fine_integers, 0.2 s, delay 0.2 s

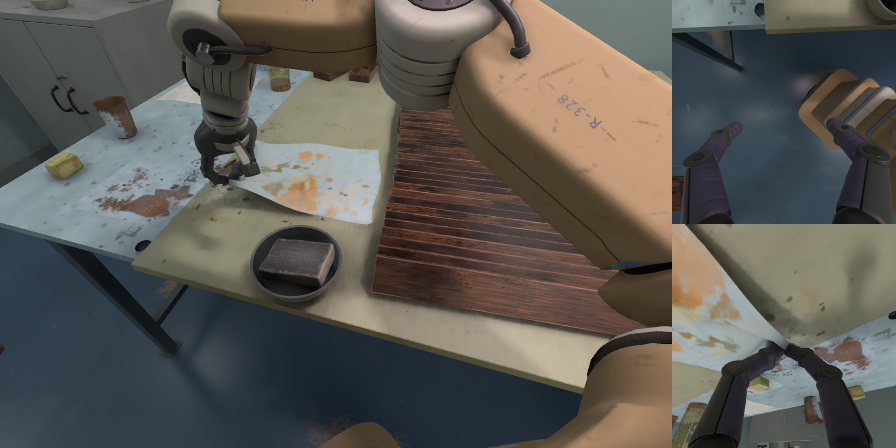R 604 -82 841, 40 10 -91, -12 99 6, 0, tips 0 -7 147, 0 7 147. L 388 212 928, 14 -15 -98, -71 -71 1, 100, tips 0 58 146, 0 -58 147. Camera 119 -38 1178, 61 -34 -72, -48 -88 0
60441,-8213,84094,-1419,27185,1134,0,0,-721,14704,0,689,14748,38833,21246,92836,28133,-11608,2911,9952,0,5831,14641,0,-5781,14672

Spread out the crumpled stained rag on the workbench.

56401,-3312,83281,-3738,27504,1418,0,0,2908,12134,0,-4101,10755,38851,21257,92826,28141,-11613,2909,9977,0,5885,14601,0,-5764,14686
